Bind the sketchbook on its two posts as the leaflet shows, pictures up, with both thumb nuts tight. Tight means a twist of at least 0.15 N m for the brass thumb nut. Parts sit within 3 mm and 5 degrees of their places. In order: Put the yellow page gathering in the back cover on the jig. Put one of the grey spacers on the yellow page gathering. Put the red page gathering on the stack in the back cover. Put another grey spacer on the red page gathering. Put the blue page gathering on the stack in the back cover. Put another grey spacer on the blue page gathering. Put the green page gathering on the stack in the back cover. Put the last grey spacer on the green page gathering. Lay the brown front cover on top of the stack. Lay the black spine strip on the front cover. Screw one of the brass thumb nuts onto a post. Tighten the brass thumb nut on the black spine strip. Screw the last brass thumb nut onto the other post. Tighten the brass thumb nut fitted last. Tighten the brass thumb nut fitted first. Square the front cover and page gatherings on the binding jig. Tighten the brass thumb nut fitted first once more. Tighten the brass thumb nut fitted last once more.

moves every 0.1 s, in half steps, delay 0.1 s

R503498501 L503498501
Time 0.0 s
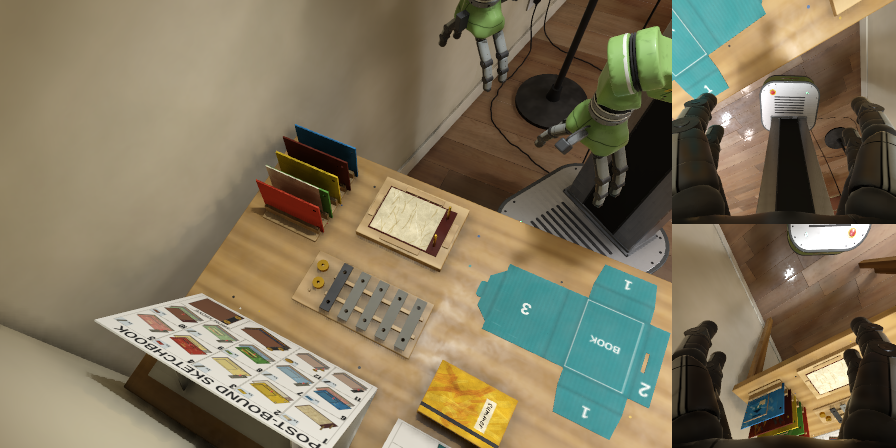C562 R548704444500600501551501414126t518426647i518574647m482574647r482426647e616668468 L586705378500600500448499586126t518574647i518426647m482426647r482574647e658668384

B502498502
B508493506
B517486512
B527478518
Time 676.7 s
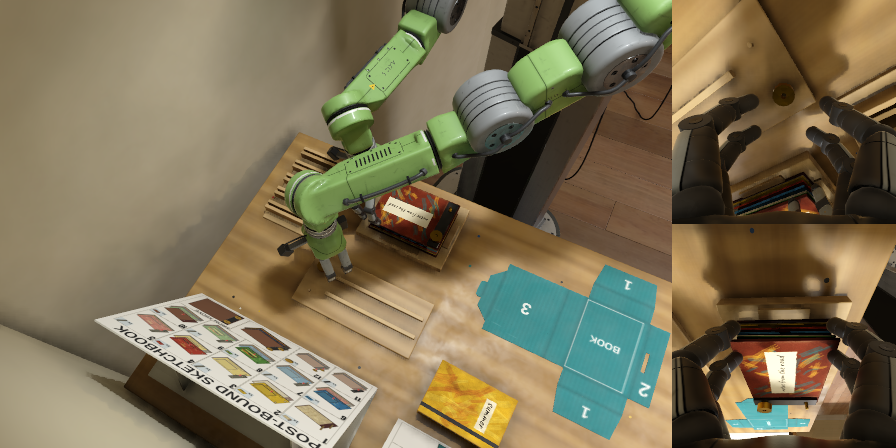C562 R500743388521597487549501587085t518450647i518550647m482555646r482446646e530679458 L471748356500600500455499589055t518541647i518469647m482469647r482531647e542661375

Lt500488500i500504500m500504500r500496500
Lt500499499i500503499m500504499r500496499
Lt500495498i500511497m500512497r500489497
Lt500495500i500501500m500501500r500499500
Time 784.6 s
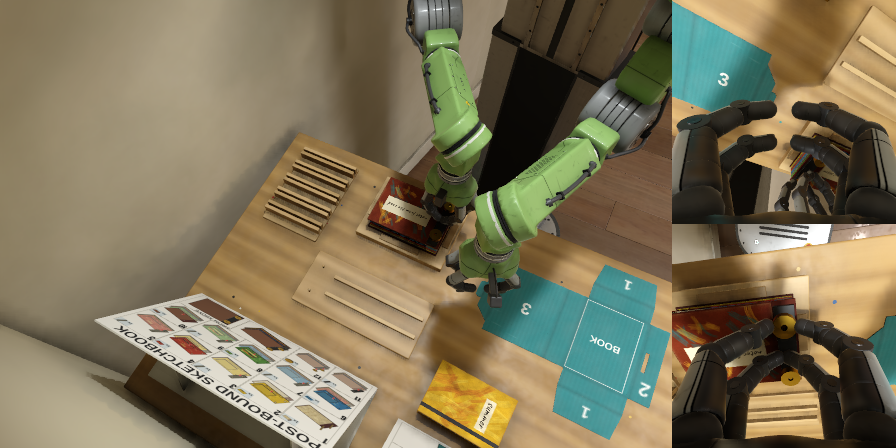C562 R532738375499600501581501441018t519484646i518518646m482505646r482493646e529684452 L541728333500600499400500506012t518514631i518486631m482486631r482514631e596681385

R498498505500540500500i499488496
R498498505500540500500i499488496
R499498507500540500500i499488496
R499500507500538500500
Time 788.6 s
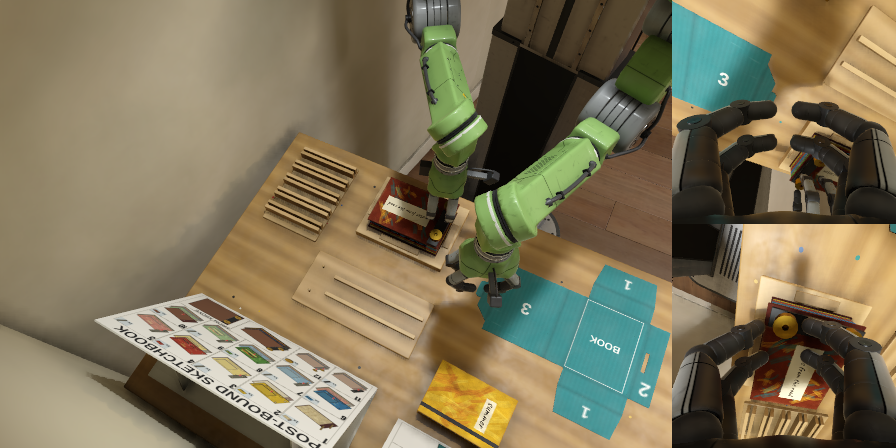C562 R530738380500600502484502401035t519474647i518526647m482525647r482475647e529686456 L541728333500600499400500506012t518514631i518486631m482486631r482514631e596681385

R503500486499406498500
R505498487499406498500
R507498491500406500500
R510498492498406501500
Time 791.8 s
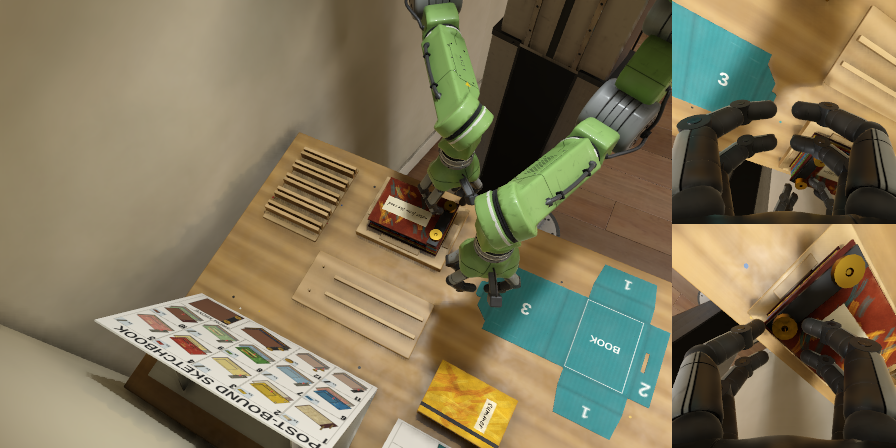C562 R533739384501600500408501462035t519474647i518525647m482525647r482475647e529674460 L541728333500600499400500506012t518514631i518486631m482486631r482514631e596681385

R500498500500490500500
hold
hold
R500498504 L501498502
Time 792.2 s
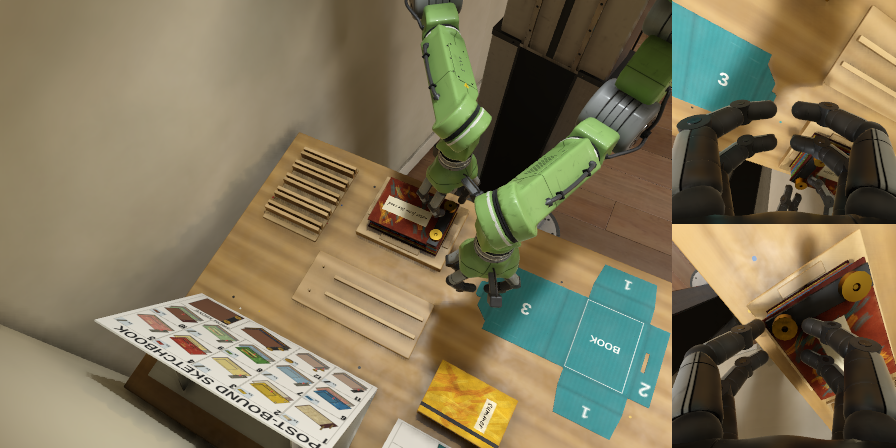C562 R532739383501600501414501450035t519474647i518525647m482525647r482475647e529674460 L541728333500600499400500506012t518514631i518486631m482486631r482514631e596681385

hold
hold
R501500502
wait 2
Rt500503500i500497500m500497500r500503500
Rt500505500i500494500m500495500r500505500
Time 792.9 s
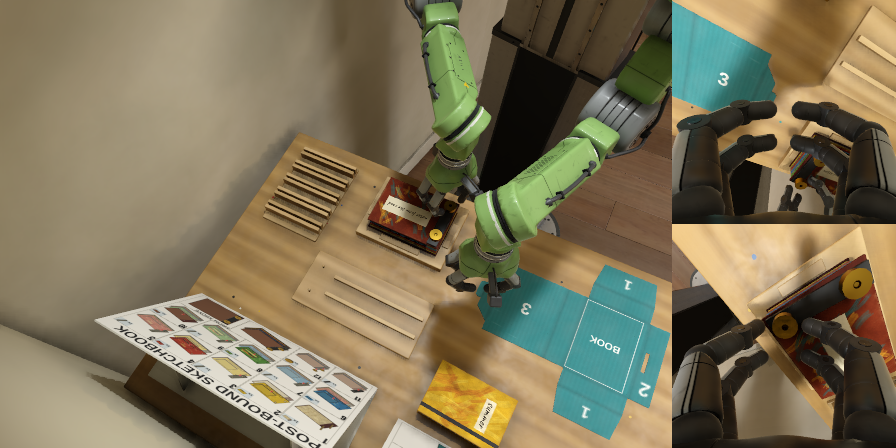C562 R532739384501600501414501450035t519475647i518525647m482525647r482475647e529674460 L541728333500600499400500506012t518514631i518486631m482486631r482514631e596680385

Rt500505500m500495500
Rt500505500i500494500m500495500r500505500
Rt500505500i500494500m500495500r500505500
Rt500505500i500499500m500495500r500505500
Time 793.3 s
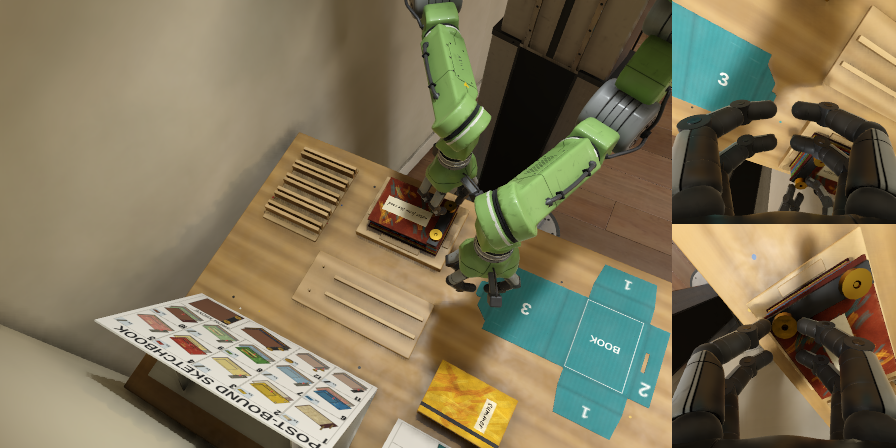C562 R532739384501600501414501450023t519481647i518520647m482520647r482481647e529674460 L541728333500600499400500506012t518514631i518486631m482486631r482514631e596680385

Rt500505500i500500499m500495500r500505500
Rt500499500m500495500r500505500
Rm500494500r500505500
R503500501500510500500m500494500r500505500
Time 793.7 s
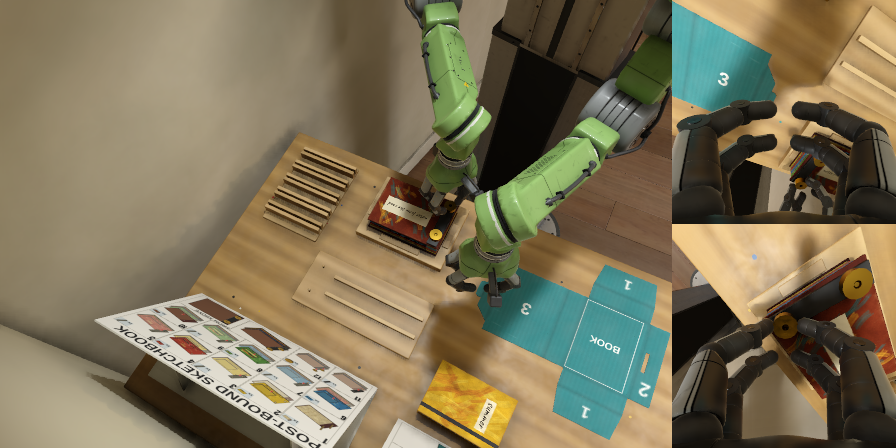C562 R532739384501600501414501450022t519483647i518521647m482514647r482486647e529674460 L541728333500600499400500506012t518514631i518486631m482486631r482514631e596680385

R503500501500522500500m500494500r500505500 L501498502
R505498502500538500500m500494500r500505500
R508498503500548500500t500501500m500495500r500505500
R510500504500554500500t500503499i500497499m500497498r500502499
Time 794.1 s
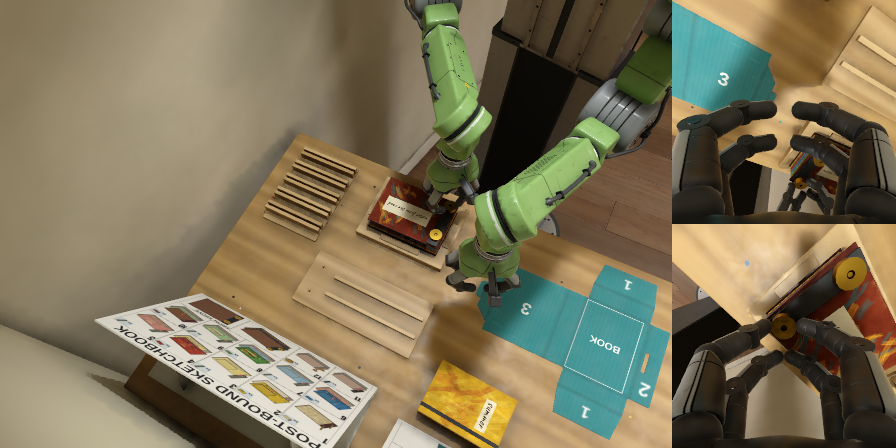C562 R533738384501600501406501467023t519481647i518520647m482507647r482492647e529674460 L541728333500600499400500506012t518514631i518486631m482486631r482514631e596680385

R510500504501556502500t500506498i500492498m500493496r500506497
R510500502501556502500t500509497i500488496m500489494r500511494
R509500501500554500500i500488496
R509500501498554501500i500488496
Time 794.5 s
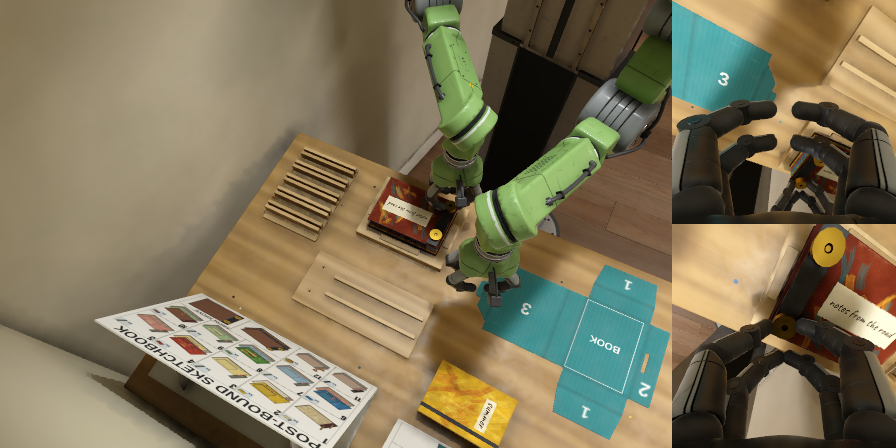C562 R535739384500600501400500506020t519483646i518519646m482505646r482494646e528675460 L541728333500600499400500506012t518514631i518486631m482486631r482514631e596680385

R509500501498554501500t500508497
R508498499500556500500
R508498499500556500500
R506500498500554500500
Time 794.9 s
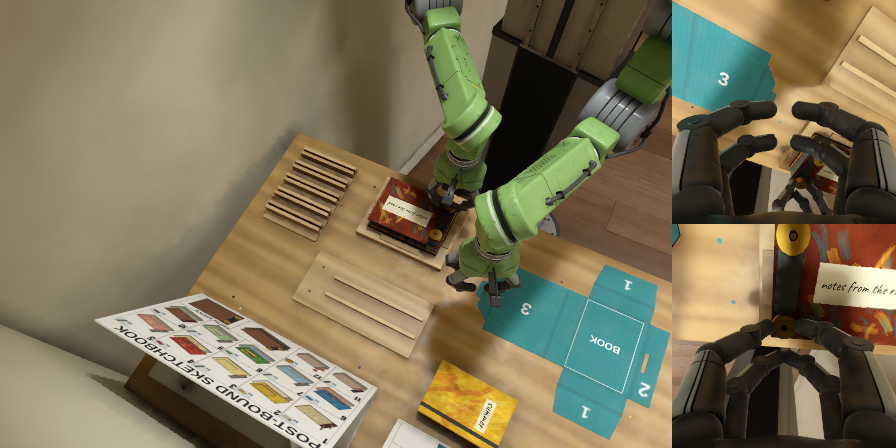C562 R537739384501600500410500543019t519483647i518518646m482505646r482494646e528677459 L541728333500600499400500506012t518514631i518486631m482486631r482514631e596680385

R506500498500554500500
R505500496500554500500
R505500496498554501500t500507497i500491497m500491496r500508496
R505500496498556501500
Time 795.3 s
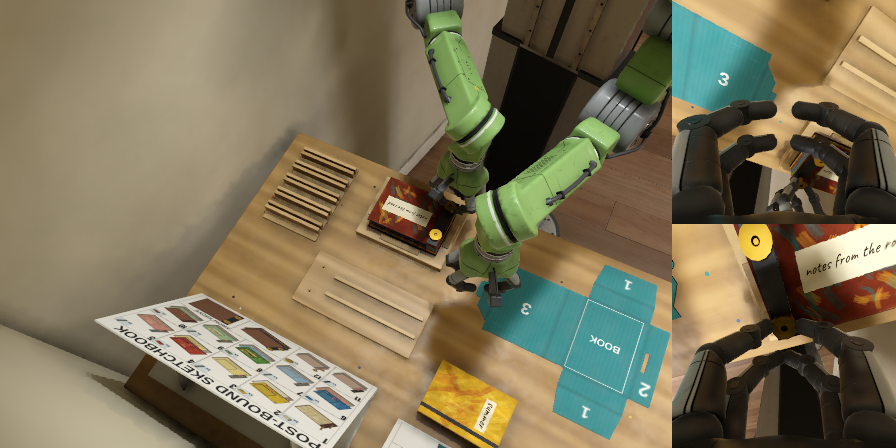C562 R538739383500600500433500574019t519483647i518518646m482505646r482494646e529678458 L541728333500600499400500506012t518514631i518486631m482486631r482514631e596680385

R504498494500556500500t500508497i500490497r500509496
R504498494500554500500t500507498i500492498m500492497r500508497
R504496494500554500500t500505499i500495499m500495498r500504499
R506496493500556500500t500504499i500496499m500496499
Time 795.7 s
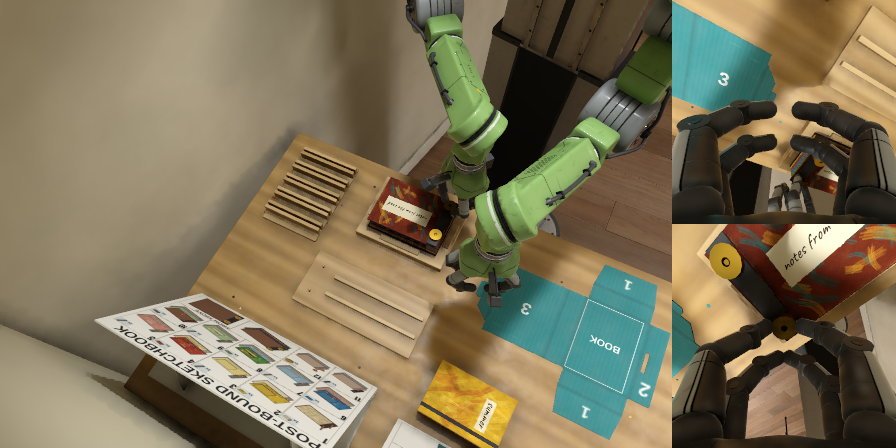C562 R539739381500600499466500594020t518483646i518519646m482505646r482493646e529679457 L541728333500600499400500506012t518514631i518486631m482486631r482514631e596680385

R504498494500556500500i500495498m500496498
R501498493500554500500
R500500494500554500500
R500498494498554501500
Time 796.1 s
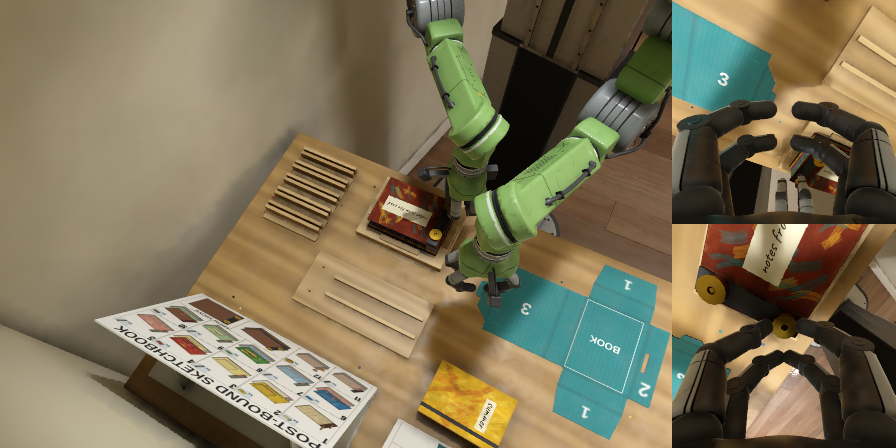C562 R540739379500600500504500600020t518483647i518519646m482506646r482493646e529680455 L541728333500600499400500506012t518514631i518486631m482486631r482514631e596680385

R498498494498556501500
R496498495500556500500
R495498493500554500500
R496500495500554500500
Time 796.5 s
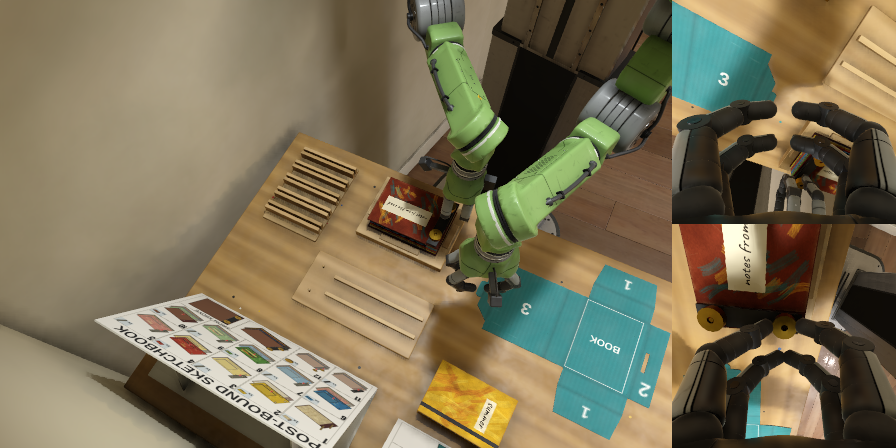C562 R539738377500600499542501591020t518483647i518519646m482506646r482493646e529681454 L541728333500600499400500506012t518514631i518486631m482486631r482514631e596680385

R494500496500554500500
R494500496500554500500i499493498m500495498r500505498
R494500496501554502500
R492498497501556502500t500505498i499492497m500494497r500506497
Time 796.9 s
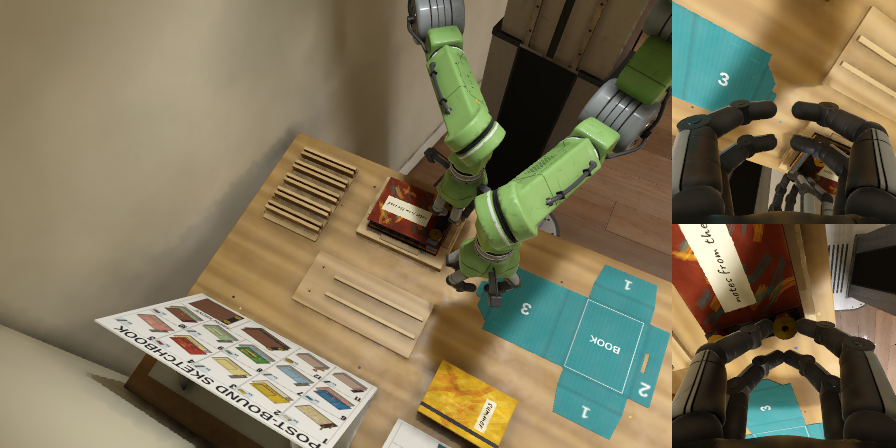C562 R538739375500600500573500568020t518483647i518519646m482506646r482493646e529682452 L541728333500600499400500506012t518514631i518486631m482486631r482514631e596680385

R490498498500556500500t500506498i499491497m500492497r500507497
R490498498498554501500i499489497m500491496r500508496
R491498499498554501500t500507498i499488496m500490496r500509496
R492498501500554500500i499487495m500489495r500510495
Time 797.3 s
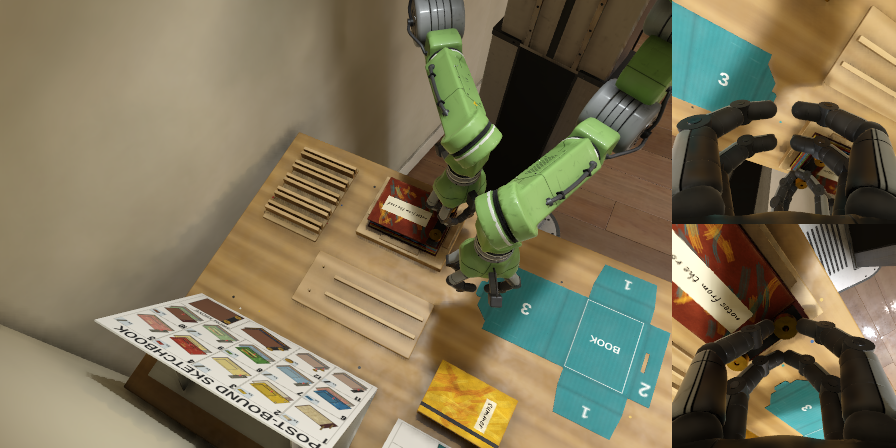C562 R536739374499600500594501535020t518484646i518520646m482505646r482493646e529683451 L541728333500600499400500506012t518514631i518486631m482486631r482514631e596680385

R492498501500554500500i499487495
R493498503500554500500t501507497i499487495m500490495
R493498503500554500500i499487496
R493498503500554500500
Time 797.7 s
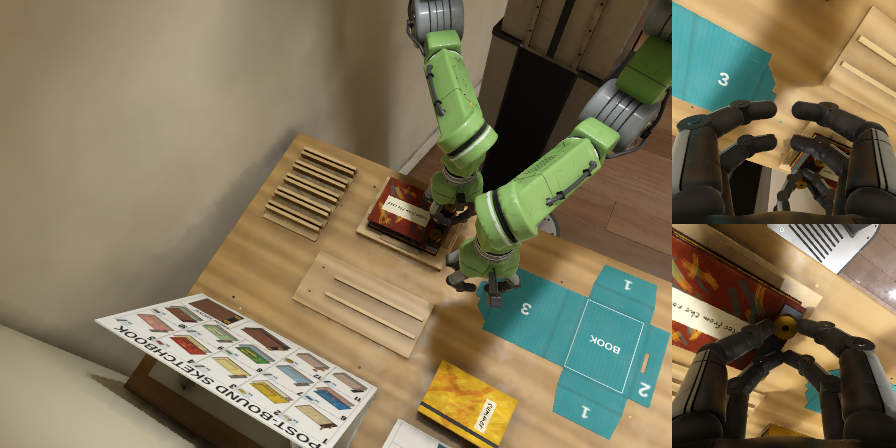C562 R534739374499600500600501497019t518484646i518519646m482505646r482494646e529684451 L541728333500600499400500506012t518514631i518486631m482486631r482514631e596680385

R493498505501556502500
R493498505501556502500
R494500507500554500500
R494500507498554501500
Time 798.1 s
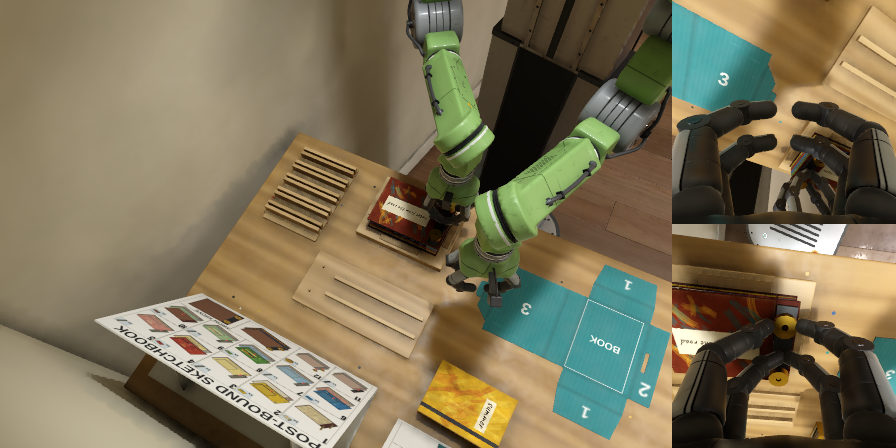C562 R532739374499600501591501459019t519484646i518519646m482505646r482493646e529685451 L541728333500600499400500506012t518514631i518486631m482486631r482514631e596680385

R494500507500554500500
R495498509500554500500
R497498508500554500500
R497498508500554500500
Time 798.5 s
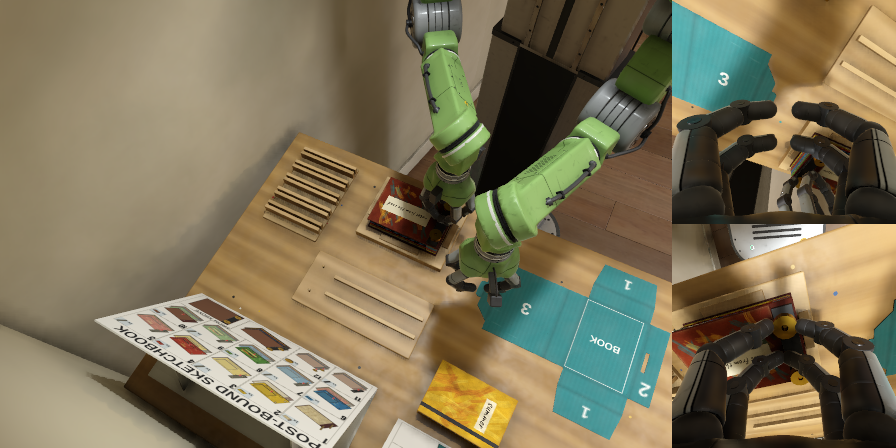C562 R531739375499600501569501428019t519484646i518519646m482505646r482493646e529685452 L541728333500600499400500506012t518514631i518486631m482486631r482514631e596680385

R498498510500554500500
R498498512500556500500
R498500512500556500500
R498500512500554500500
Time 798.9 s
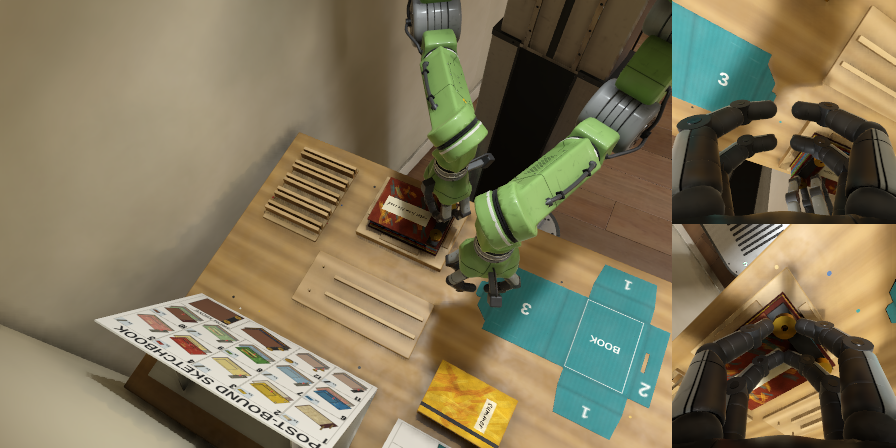C562 R530739377499600501536501407019t519483646i518518646m482505646r482493646e529686454 L541728333500600499400500506012t518514631i518486631m482486631r482514631e596680385

R498498512500554500500
R500498511500554500500
R500498511500554500500
R503498512500554500500
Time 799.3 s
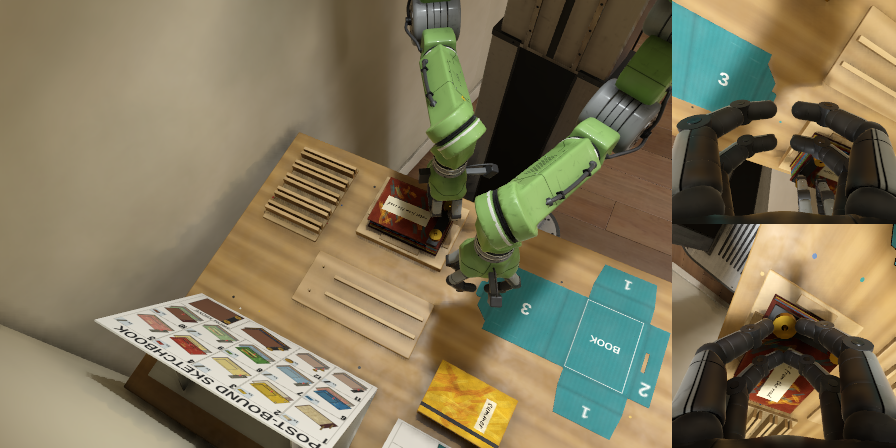C562 R529739379500600501498501400019t519483646i518519646m482505646r482493646e529687456 L541728333500600499400500506012t518514631i518486631m482486631r482514631e596680385

R505498511500554500500
R504498509500544500500
R502498506500532500500
R502498504500518500500
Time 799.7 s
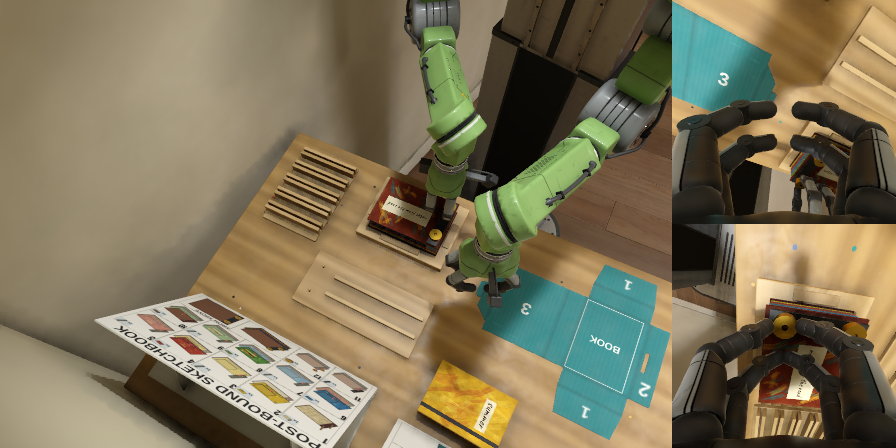C562 R530739381500600501465501406019t519484646i518519646m482505646r482493646e529687457 L541728333500600499400500506012t518514631i518486631m482486631r482514631e596680385

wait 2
Rt500506498i499491497m500492497r500508497
Rt500502499i500497499m500497499r500503499
Rt500499500i500501500m500501500r500499500
Rt500499500i500501500m500501500r500499500
Rt500498500i500502500m500502500r500498500
Rt500498500i500502500m500502500r500498500
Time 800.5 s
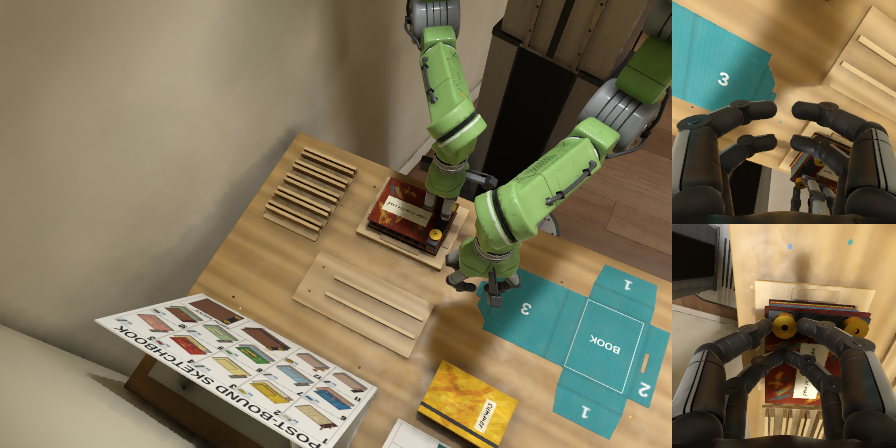C562 R530738381500600501460501408023t519481647i518521647m482507646r482491646e529687457 L541728333500600499400500506012t518514631i518486631m482486631r482514631e596680385

Rt500495500i500505500m500507500r500493500
Rt500492500i500508500m500517500r500484500
Rt500494500i500506500m500516500
Rt500498500i500502500
Ri500498500
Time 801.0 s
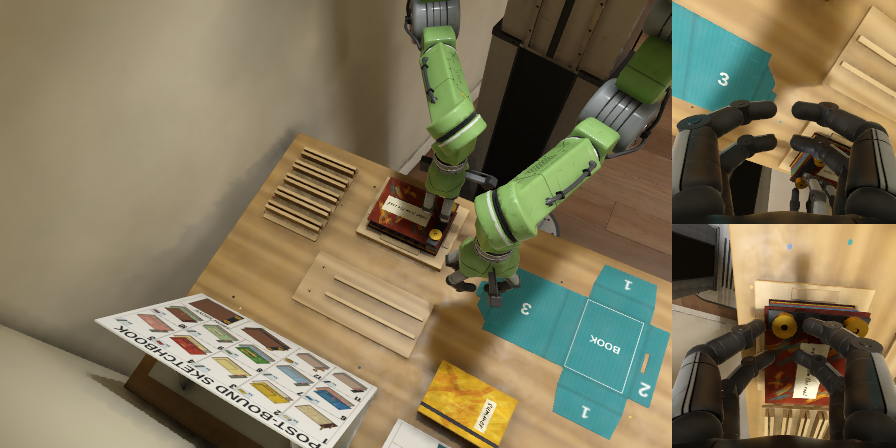C562 R530738381500600501460501408038t519474647i518527647m482520646r482479646e529687457 L541728333500600499400500506012t518514631i518486631m482486631r482514631e596680385

Rm500502500
R501500502500496500500
R498500501500482500500
R497498497500462500500
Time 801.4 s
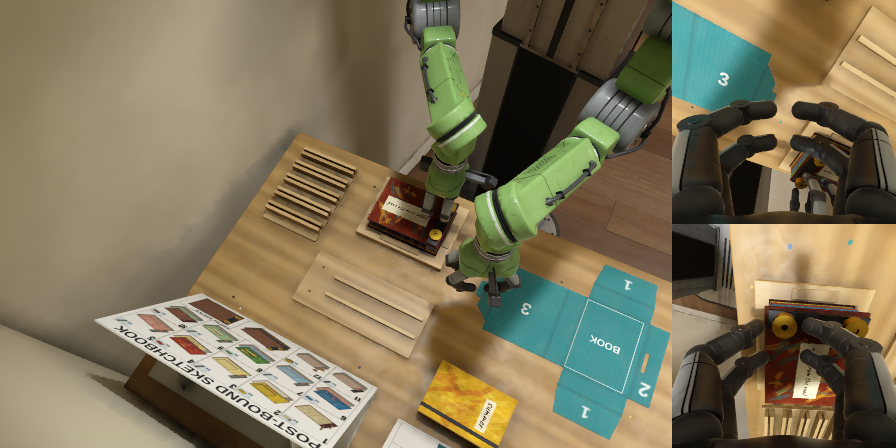C562 R530739381500600501461501408036t519474647i518526647m482525646r482475646e529687457 L541728333500600499400500506012t518514631i518486631m482486631r482514631e596680385

R497498493500436500500
R500500489500418500500
R502500488500408500500
R505498487500406500500
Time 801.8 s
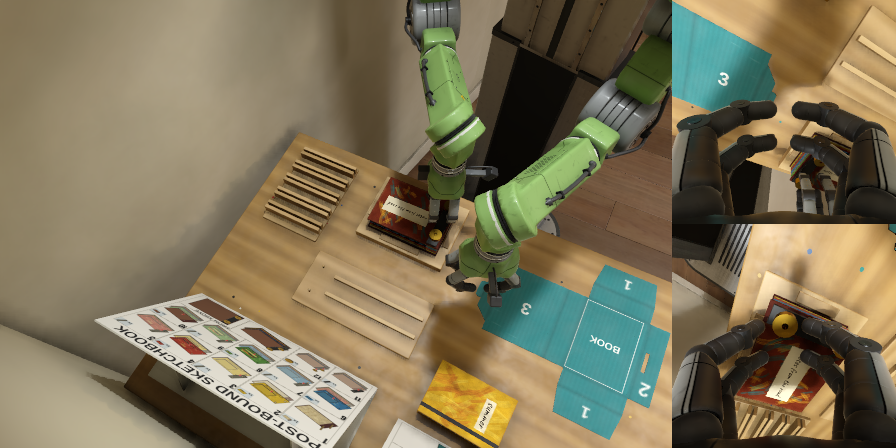C562 R529739379500600501500501400035t519474647i518525647m482525646r482475646e529687455 L541728333500600499400500506012t518514631i518486631m482486631r482514631e596680385

R507498486500406500500
R510500487500406500500
R511500489500406500500
R511498489499406498500
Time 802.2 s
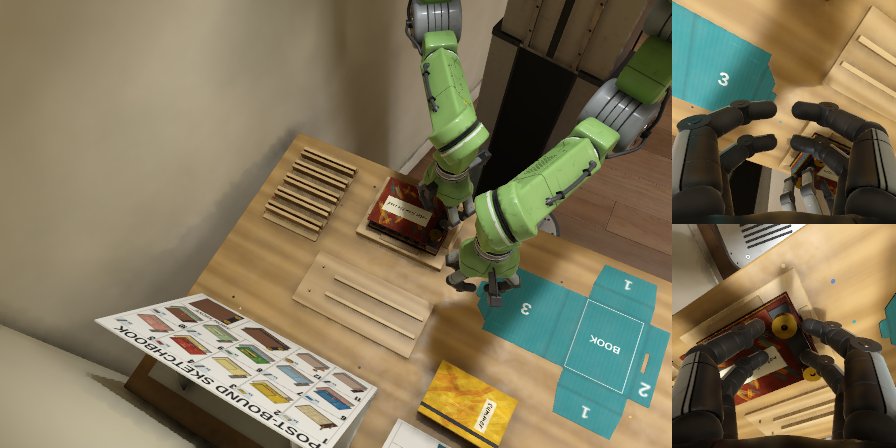C562 R531739376499600501562502421035t519474647i518525647m482525646r482475646e529686452 L541728333500600499400500506012t518514631i518486631m482486631r482514631e596680385

R510498494499406498500
R512498497500406500500
R515500500500406500500
R516498502500406500500
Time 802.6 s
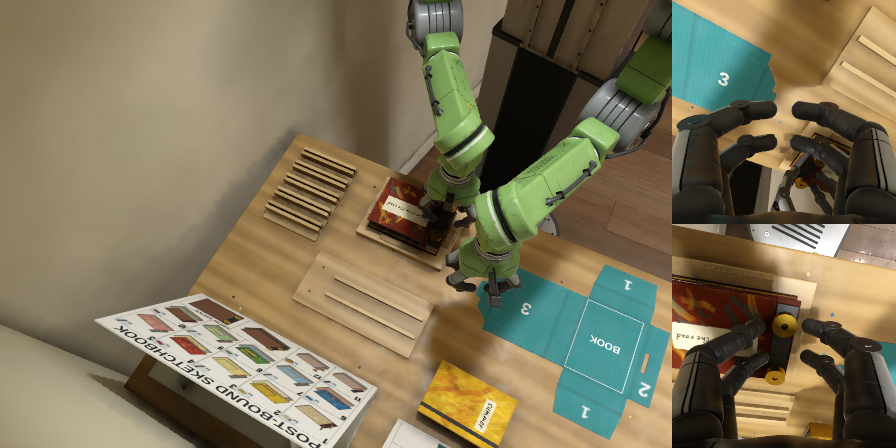C562 R533739374499600501597501477035t519474647i518525647m482525646r482475646e529685451 L541728333500600499400500506012t518514631i518486631m482486631r482514631e596680385

R518500506500406500500
R516498506500406500500
R514500507500406500500e500486506
R512500508499408498500
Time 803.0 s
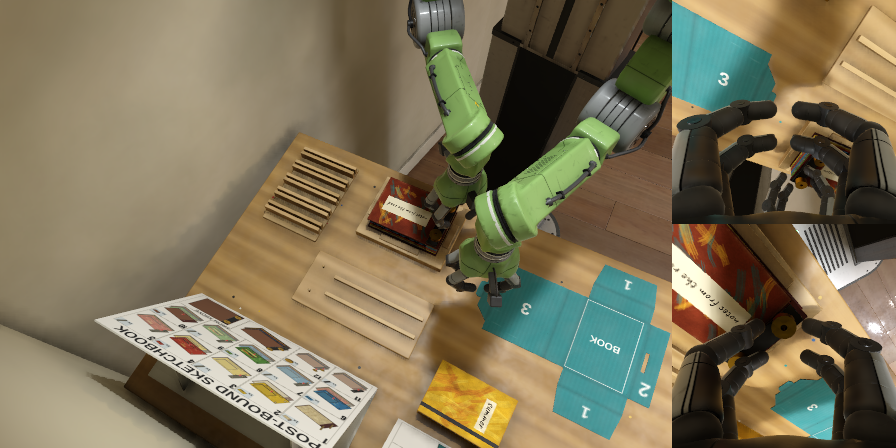C562 R537739374499600500591501542035t519474647i518525647m482525646r482475646e529684451 L541728333500600499400500506012t518514631i518486631m482486631r482514631e596680385

R511500511499408498500
R510500513500406500500
R509498516500406500500
R505498517500406500500
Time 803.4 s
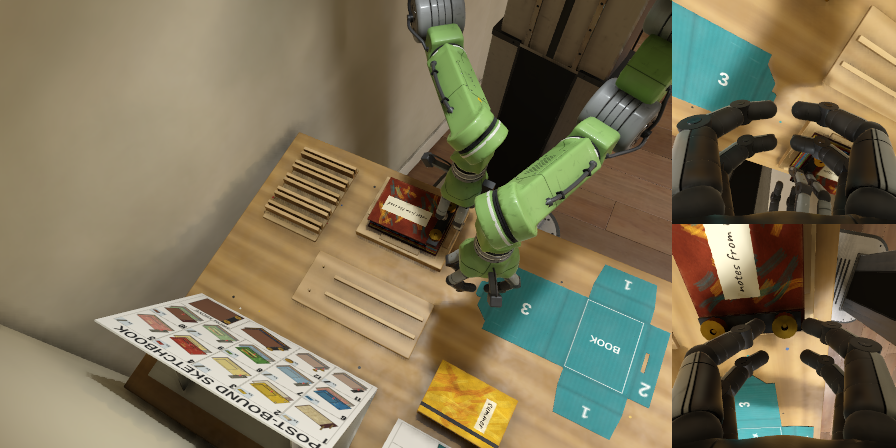C562 R539739377500600500546501589035t519474647i518525647m482525646r482475646e529681453 L541728333500600499400500506012t518514631i518486631m482486631r482514631e596680385

R501498517500406500500
R501498517500406500500
R498500516500406500500
R497500514500406500500
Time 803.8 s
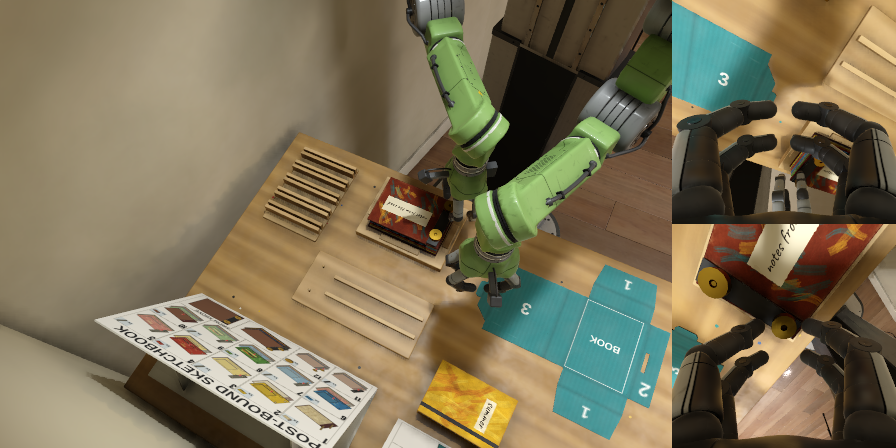C562 R540738380500600500481500598035t519474647i518525647m482525646r482475646e529680456 L541728333500600499400500506012t518514631i518486631m482486631r482514631e596680385

R495500513500406500500
R492500512500406500500
R489500511500406500500
R489500511500408500500
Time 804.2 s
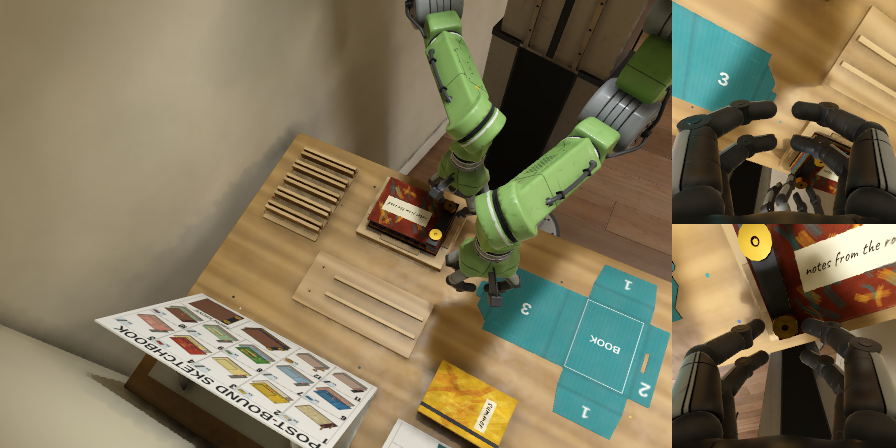C562 R538739383500600500425500566035t519474647i518525647m482525646r482475646e528678459 L541728333500600499400500506012t518514631i518486631m482486631r482514631e596680385

R489498509500406500500
R487498505500406500500
R486498502500406500500
R487498499500410500500
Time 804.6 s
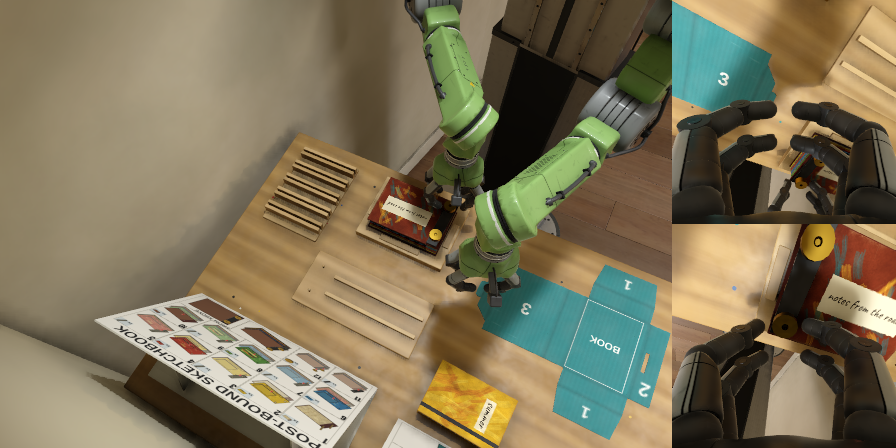C562 R535739385500600500400500506035t519474647i518525647m482525646r482475646e528676460 L541728333500600499400500506012t518514631i518486631m482486631r482514631e596680385

R488498498500424500500
R493498499500444500500
R497498499500470500500
hold
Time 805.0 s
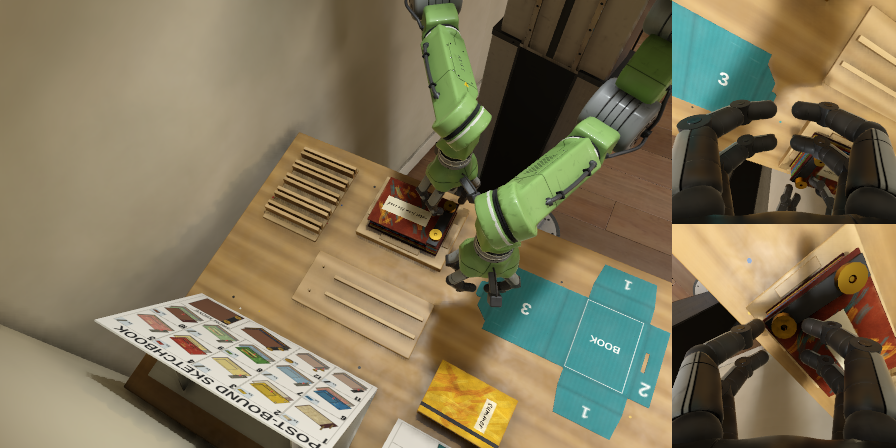C562 R532738384501600500411501454035t519474647i518525647m482525646r482475646e529675460 L541728333500600499400500506012t518514631i518486631m482486631r482514631e596680385

hold
R501498502500500500500t500503500i500497500m500498500r500502500
Rt500505500i500495500m500495500r500504500
Rt500505500i500495500r500504500
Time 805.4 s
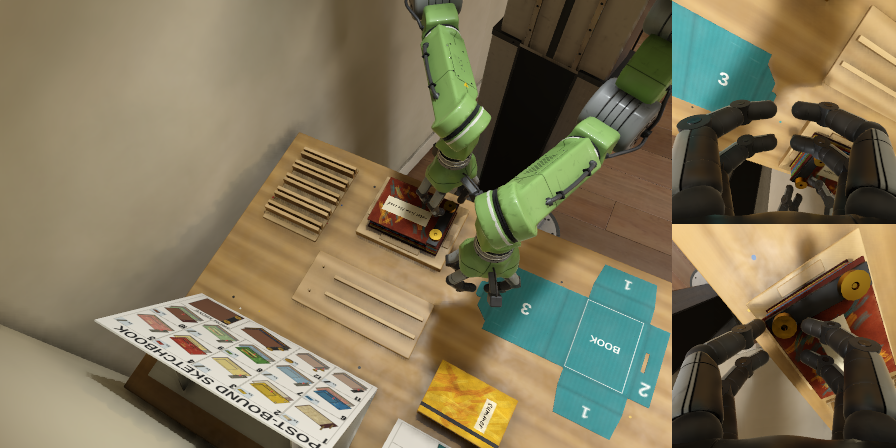C562 R532738383501600501414501449032t519476647i518524647m482524646r482476646e529674460 L541728333500600499400500506012t518514631i518486631m482486631r482514631e596680385

Rt500505500i500495500m500496500r500504500
Rt499505500i500495500m500496500r500504500
Rt499505500i500495500m500496500r500504500
Rt500505500i500499500m500496500r500504500
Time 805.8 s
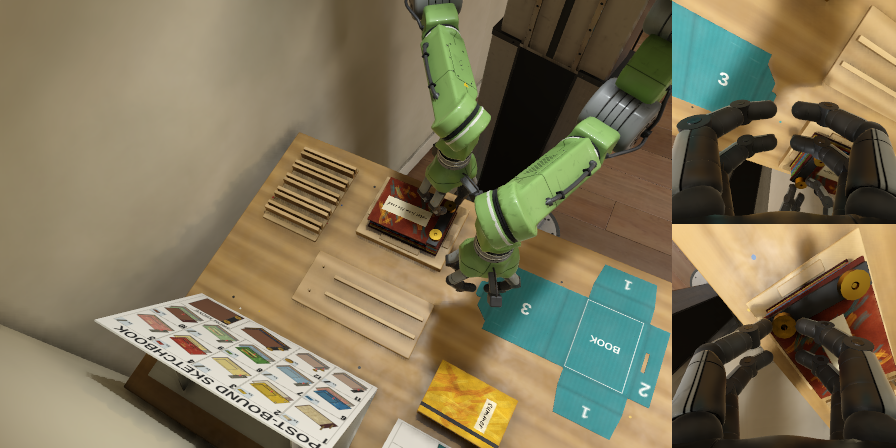C562 R532738383501600501414501449021t518482647i518519647m482519646r482481646e529674460 L541728333500600499400500506012t518514631i518486631m482486631r482514631e596680385

Rt500500499m500495500r500504500
R502500504500502500500t500500499i500500499r500504500
R502500504500510500500m500495500r500504500
R503500503500522500500m500495500r500504500
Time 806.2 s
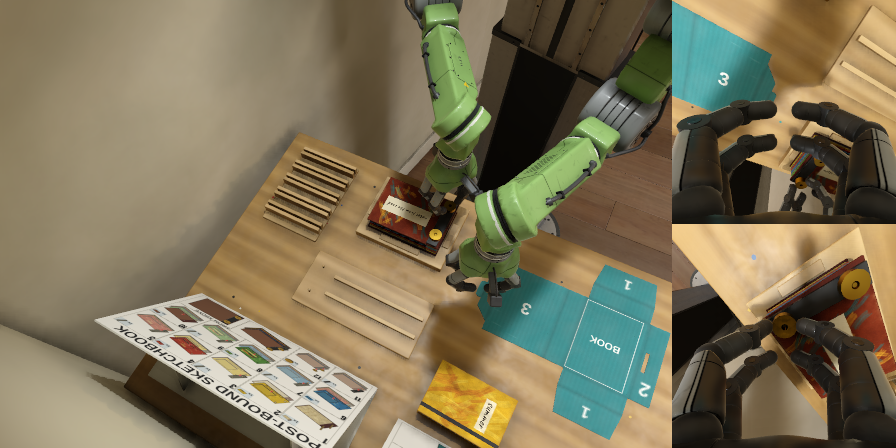C562 R532738384501600501413501450022t518482647i518520647m482514646r482485646e529674460 L541728333500600499400500506012t518514631i518486631m482486631r482514631e596680385

R508500503500538500500m500495500r500504500
R510500502500548500500m500495500r500504500
R510500502500554500500m500495500r500504500
R509498501501556502500i500499500m500495500r500504500
